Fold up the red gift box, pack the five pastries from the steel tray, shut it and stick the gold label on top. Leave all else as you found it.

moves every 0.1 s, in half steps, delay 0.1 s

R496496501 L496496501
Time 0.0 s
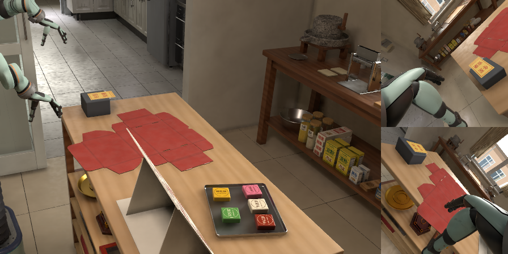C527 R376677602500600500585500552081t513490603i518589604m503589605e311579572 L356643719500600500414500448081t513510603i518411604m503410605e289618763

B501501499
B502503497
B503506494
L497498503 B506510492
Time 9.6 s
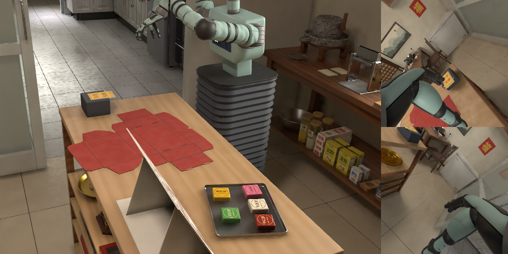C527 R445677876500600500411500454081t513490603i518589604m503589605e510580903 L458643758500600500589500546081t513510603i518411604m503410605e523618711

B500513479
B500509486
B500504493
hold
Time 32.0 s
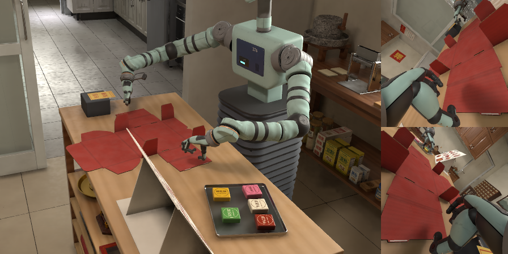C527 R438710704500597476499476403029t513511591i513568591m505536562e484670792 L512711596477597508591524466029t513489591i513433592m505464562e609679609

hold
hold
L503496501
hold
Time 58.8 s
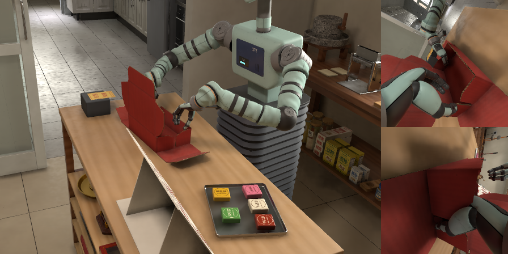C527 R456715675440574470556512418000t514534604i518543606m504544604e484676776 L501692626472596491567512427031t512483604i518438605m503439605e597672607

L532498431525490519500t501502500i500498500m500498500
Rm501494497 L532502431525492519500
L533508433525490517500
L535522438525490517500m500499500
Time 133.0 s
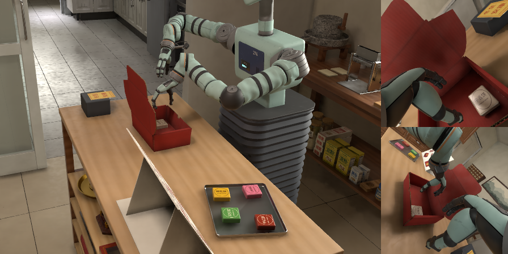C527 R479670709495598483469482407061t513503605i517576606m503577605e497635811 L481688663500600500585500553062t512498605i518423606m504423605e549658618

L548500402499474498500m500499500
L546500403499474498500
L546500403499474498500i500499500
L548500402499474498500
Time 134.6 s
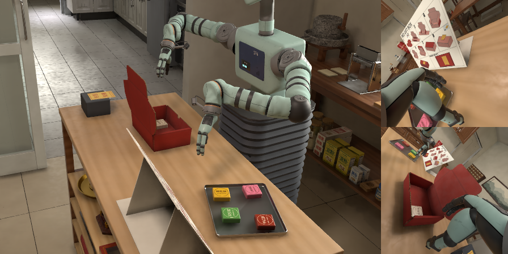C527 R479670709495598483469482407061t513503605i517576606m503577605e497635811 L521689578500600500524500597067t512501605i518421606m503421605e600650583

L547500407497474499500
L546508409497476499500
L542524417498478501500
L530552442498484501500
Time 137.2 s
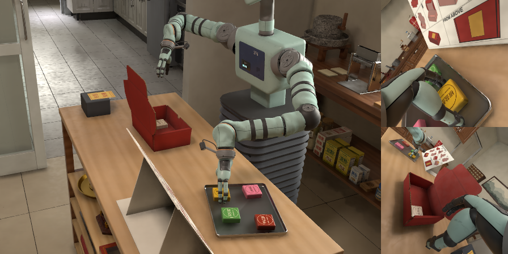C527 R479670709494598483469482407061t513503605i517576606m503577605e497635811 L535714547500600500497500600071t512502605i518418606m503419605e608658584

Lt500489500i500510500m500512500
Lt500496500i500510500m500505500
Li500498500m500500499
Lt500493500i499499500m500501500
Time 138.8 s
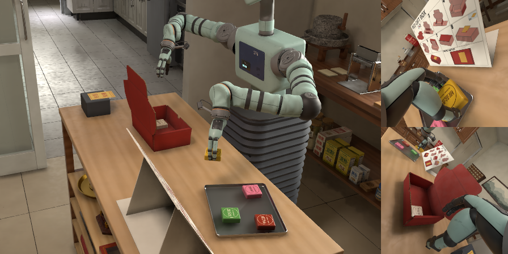C527 R479670709495598483469483407061t513503605i517576606m503577605e497635811 L526686568500600500517501599052t513493604i518428606m503429605e605647582

L459500593502526499500
L459500593500526500500
L459500593500528500500
L459498593502528499500
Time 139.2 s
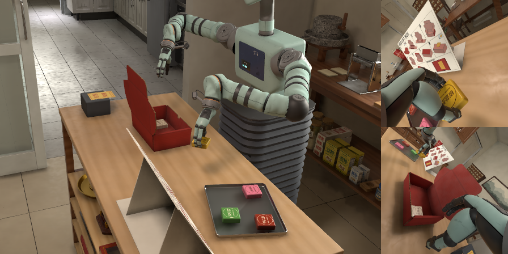C527 R479670709494598483469483407061t513503605i517576606m503577605e497635811 L516686588500600499537500593052t513493604i518428606m503429605e595650584

L461498593503528501500
L460500591501528502500
L460500591500526500500
L461500593502526499500
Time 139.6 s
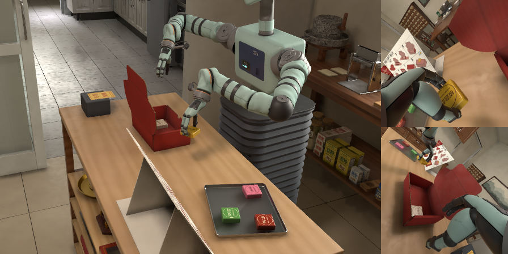C527 R479670709494598483469483407061t513503605i517576606m503577605e497635811 L507686609500600499556500583052t513493604i518428606m503429605e583653588

L461498593503528501500e440522536
L460498591501528502500e442522542
L460500591501526502500e443514544
L460498591501528502500e444514548
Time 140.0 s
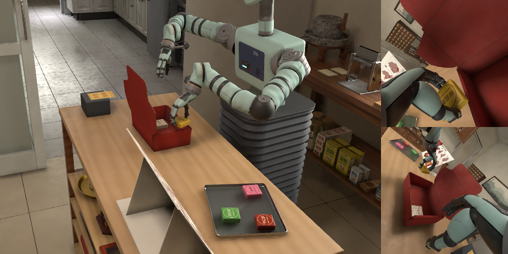C527 R479671709495598483469483407061t513503605i517576606m503577605e497635811 L497687629500600500572500569052t513493604i518428606m503429605e569656596

L461500593500528500500e447516551
L462502590500526500500
L467516580503524501500
L472528564503520501500t499489500i500505500m501505500
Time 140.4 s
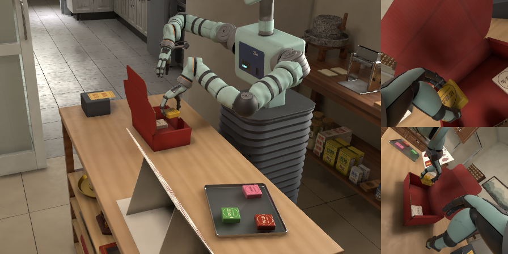C527 R479670709494598483469482407061t513503605i517576606m503577605e497635811 L488688650501600499585500553052t513493604i518428606m503429605e557658608

L486520534501512502500
L499506509
L504498499
hold
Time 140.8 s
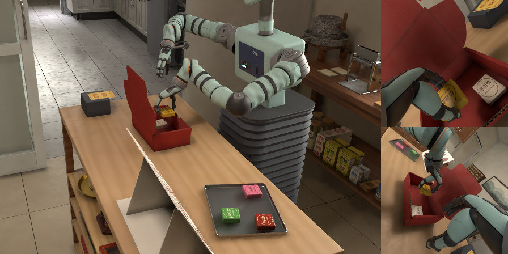C527 R479671709495598483469482407061t513503605i517576606m503577605e497635811 L484692659501600499590500544052t512492605i518428606m504428606e553662613

hold
hold
hold
L503498497
hold
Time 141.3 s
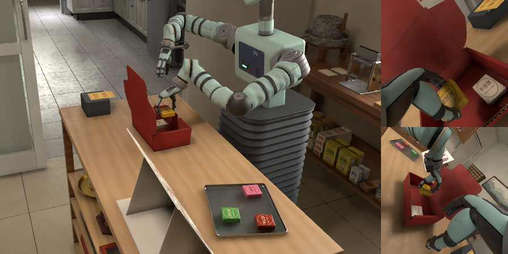C527 R479671709495598483469482407061t513503605i517576606m503577605e497635811 L484692659500600500590500544052t512492605i518428606m504428606e553662613

hold
L504496499t501489499m499505499
hold
L504516499
L502550499
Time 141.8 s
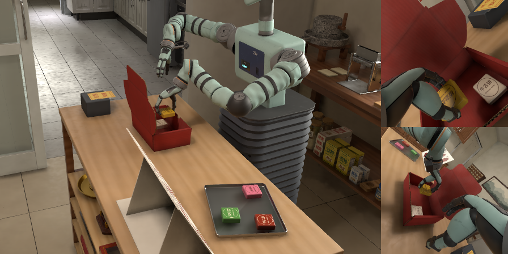C527 R479670709495598483469482407061t513503605i517576606m503577605e497635811 L484692659500600500590500544051t512492605i518428606m503428606e554662613

L502572499
L504576501
L504562499
L502542499
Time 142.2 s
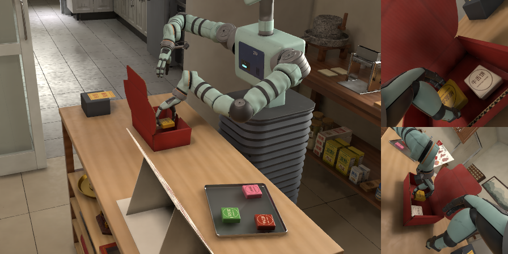C527 R479670709495598483469482407061t513503605i517576606m503577605e497635811 L484707659501600500590500544051t512492605i518428606m503428605e556669615

L502524499t500495500i500502500m500503500
Lt500499500i500500501m500501500
Lt500501500i500499500m500499500
Lt500502500i500499500m500498500
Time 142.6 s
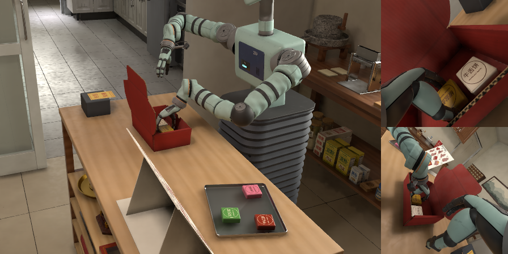C527 R479670709495598483469482407061t513503605i517576606m503577605e497635811 L484714659500600500590500544053t512493605i518427606m503428606e558673616

Lt500502500i500498500m500498500
Lt500503500i500497500m500497500
Lm500497500
Lt500503500
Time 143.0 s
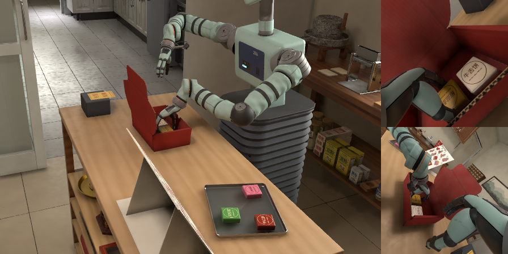C527 R479670709495598483469482407061t513503605i517576606m503577605e497635811 L484714659500600500590500544059t512496605i518424606m503425606e558673615

L504480501i500500499
L504450501
L502422499m501500500
L501402497i500499500e480450490
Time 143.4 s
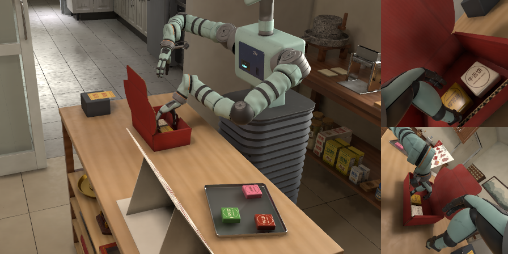C527 R479670709495598483469482407061t513503605i517576606m503577605e497635811 L484707659500600500590500544061t512498605i518424605m503423606e557671615

L513406483
L535428459500504500500
L552454435500506500500i500499500m500499500
L562480419500506500500
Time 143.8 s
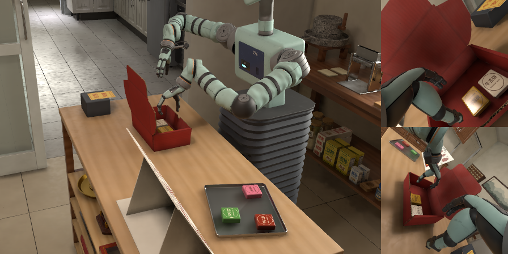C527 R478671709495598483469482407061t513503605i517576606m503577605e497635811 L488689653499600500591501542062t512498605i518423605m504423606e557662609

L566496413499506498500t500501500i500499500
L568500413499506498500
L568500413499506498500t500501500i500499500m500499500
L566502413499506498500
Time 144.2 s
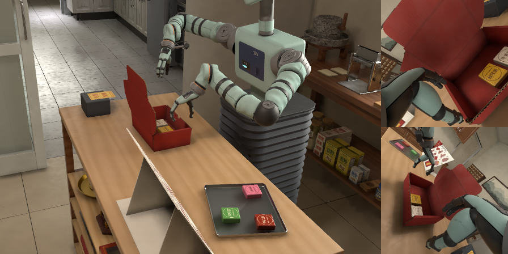C527 R479670709495598483469482407061t513503605i517576606m503577605e497635811 L503688634499600500592501538064t512499605i518422605m504423606e575661594

L566502413501506497500t500501500i500499500m500498500
L568500413501506497500e610488469
L566500413500506500500t500501500i500499500
L566500413498506501500
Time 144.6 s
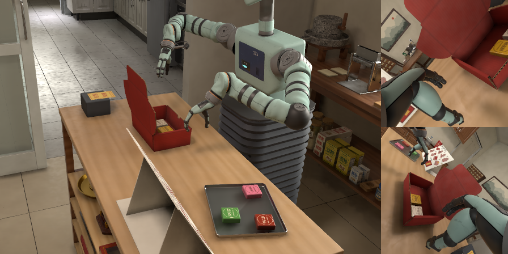C527 R479670709495598483469482407061t513503605i517576606m503577605e497635811 L517689614500600501594500534066t512500605i518421605m504421606e599658585

L567498415499506498500t501501500i500499500m500499500
L565498416499504498500
L565500416500504500500t500501500i500499500
L567500415500506500500t500501500
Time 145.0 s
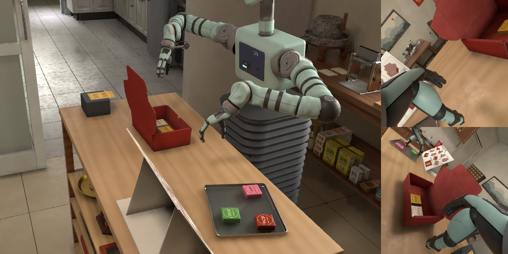C527 R479670709495598483469482407061t513503605i517576606m503577605e497635811 L531689595500600500596500529068t513501605i518420606m504420606e623649583

L567500415499506498500t500501500i500499500m500499500
L565500416499506498500t500501500
L565500416500506500500t500501500i500499500m500499500e545444521
L565498416500506500500
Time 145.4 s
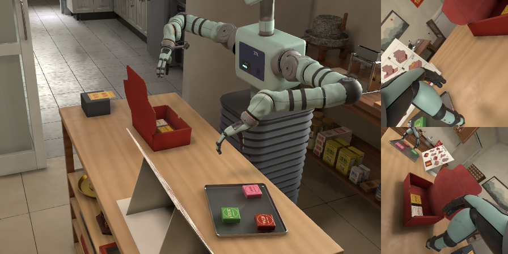C527 R479670708495598483469482407061t513503605i517576606m503577605e497635811 L546689576500600501597500525070t513502605i518419605m504419606e639633586

L565504416498506501500t500501500i500499500m500499500
L564514418497506499500e524516509
L554538434
L537572459499504498500
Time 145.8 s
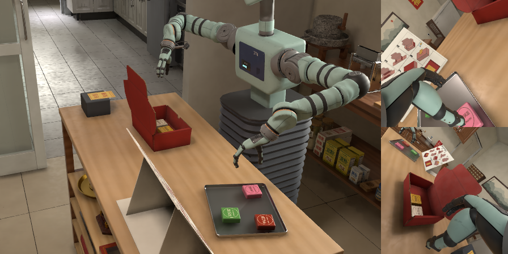C527 R479671709495598483469482407061t513503605i517576606m503577605e497635811 L559692557500600500598500520072t513503605i518418605m504419606e646629590

L519570481
L506534498
hold
hold
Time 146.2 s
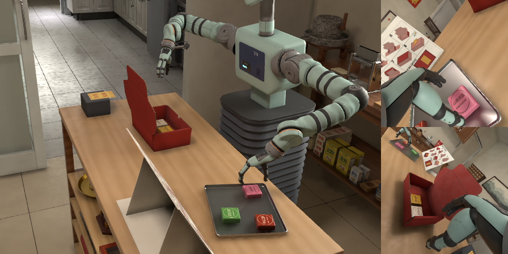C527 R479670708494598483469483407061t513503605i517576606m503577605e497635811 L563704553500600500598500519072t513503605i518418605m504418606e647641590

hold
L501498502
L501504502
L503528501
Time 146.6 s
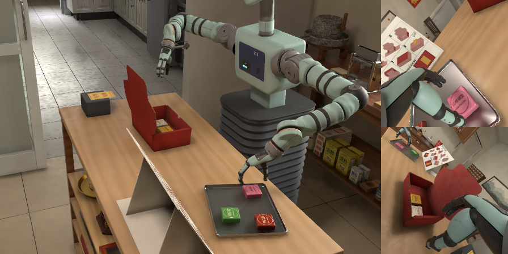C527 R479670709494598483469483407061t513503605i517576606m503577605e497635811 L562704553500600500598500519072t513503605i518418605m504418606e647641590

L503550501
L501546502
L501532502
L501516504
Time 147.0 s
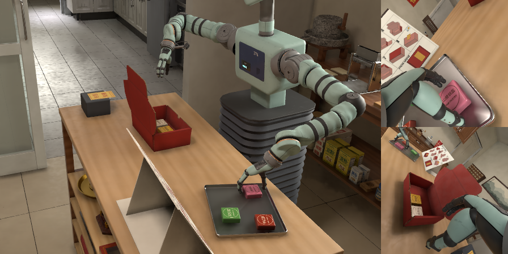C527 R479670708494598483469483407061t513503605i517576606m503577605e497635811 L563713553500600500598499519072t513503605i518418605m504418606e647648590

hold
hold
Lt500497500i500502500m500502500
Lt500492500i500508500m500508500
Lt500489500i500511500m500511500
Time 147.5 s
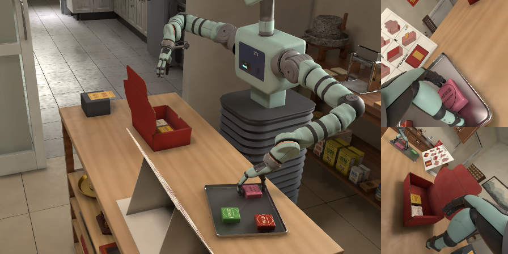C527 R479670708494598483469483407061t513503605i517576606m503577605e497635811 L562715554500600500598500519071t513503605i518419605m504419606e646650590

Lt500489500i500511500m500511500
Lt500497500i500501500m500503500
Lt500496500i500501500
Lt500492500i500504500m500501499
Lt500489500i499506500m500503499
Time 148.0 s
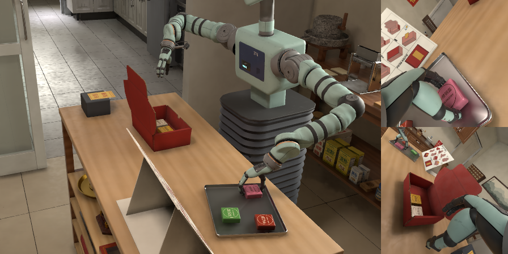C527 R479670708494598483469483407061t513503605i517576606m503577605e497635811 L562715554500600500598500519054t513494605i518428606m504428606e646649590

L501488502t500491500
L501452502t501490499i500507499m500505499
L501412504
L494398513i500507500
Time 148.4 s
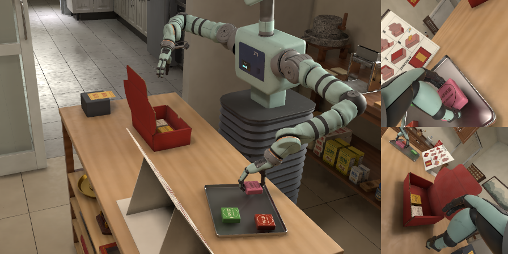C527 R479670708494598483469483407061t513503605i517576606m503577605e497635811 L562708553500600500598500519052t513493605i518429605m504428605e647646590

L481400527500498500500m500504500
L467418547500496500500
L451440564500496500500
L444464573503494501500
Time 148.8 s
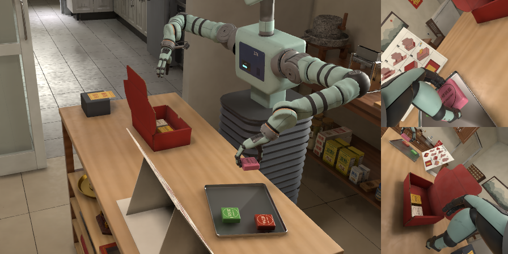C527 R479670709494598483469483407061t513503605i517576606m503577605e497635811 L557689561501600499598500521052t513493604i518429606m504428605e646628590

L442482580503494501500
L441492582500494500500
L438498581501492502500
L436500582501492502500
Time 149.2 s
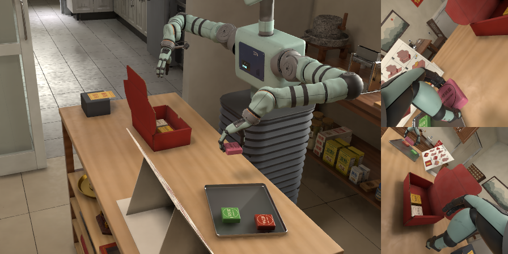C527 R479670709494598483469483407061t513503605i517576606m503577605e497635811 L543686578501600500597499526052t513493604i518429606m504428605e640629587

L434500582501494502500
L435498584501494502500
L437498584500494500500t499489500
L439498583500494500500
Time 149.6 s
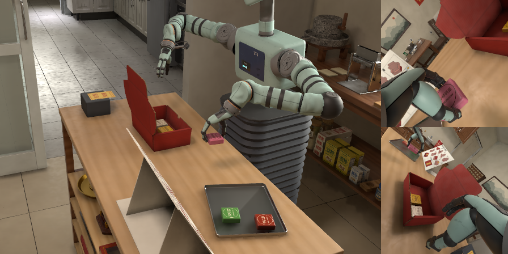C527 R479670708494598484469483407061t513503605i517576606m503577605e497635811 L528687596500600500595500531052t513493604i518429606m504428605e624645582

L439498583501492502500
L438500581501492502500
L438500581500494500500
L438500581500494500500e395528532
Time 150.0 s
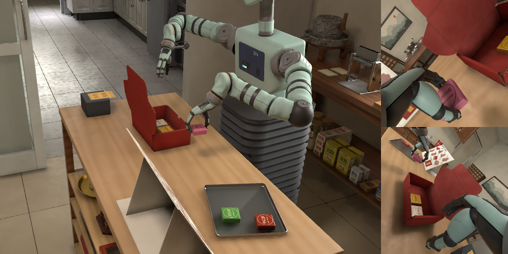C527 R479670709494598484468483407061t513503605i517576606m503577605e497635811 L514687614500600500593500537052t512493605i518429606m504428605e602655583

L438498581501492502500e397524540
L441500582501494502500
L442504580501494502500
L448516572501494502500
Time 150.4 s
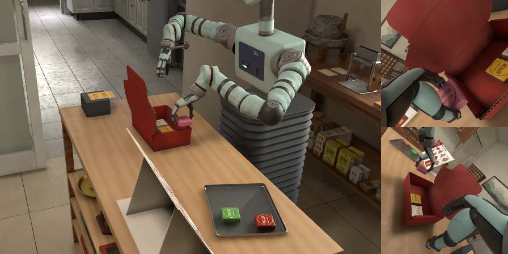C527 R479671709495598483469483407061t513503605i517576606m503577605e497635811 L500688633500600500591500541052t512493605i518429606m504428605e578659592

L458528558500496500500t502489499
L477520533
hold
hold
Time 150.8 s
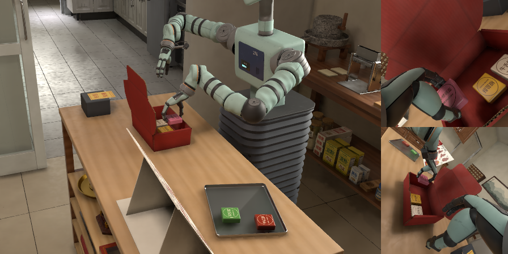C527 R478671709495598483469482407061t513503605i517576606m503577605e497635811 L491693643501600499590499544052t513493605i518429606m504428605e565662601

L505496496501500502500
L504502499
L502534499
L502566499
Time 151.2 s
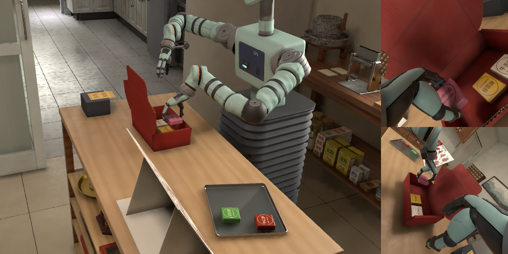C527 R479670709495598483469482407061t513503605i517576606m503577605e497635811 L492694643500600500590500544052t513493605i518429606m504428605e566662601

L504576499
L504570499
L504554499t499490500
L504534499t499492500i500505500m500503500
